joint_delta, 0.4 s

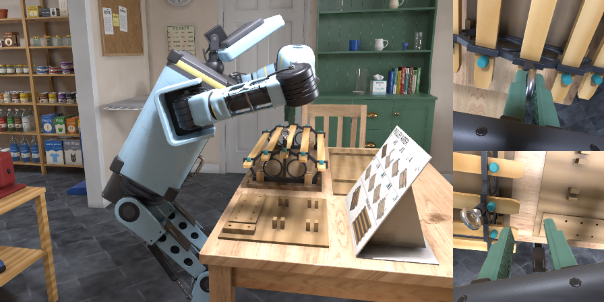R joints 135 28 -78 116 -70 101 -98, 392 -83 1028, 0 0 -100, 15 -99 0, 36. L joints 126 73 -83 80 89 -103 86, 502 550 960, 0 0 -100, -98 20 0, 8. Torso joints 354. Base. Camera 198 -1473 1250, -2 97 -23, 100 1 -2

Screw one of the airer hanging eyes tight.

R480362489423461480404500 L498500499500501502500492 B500500500
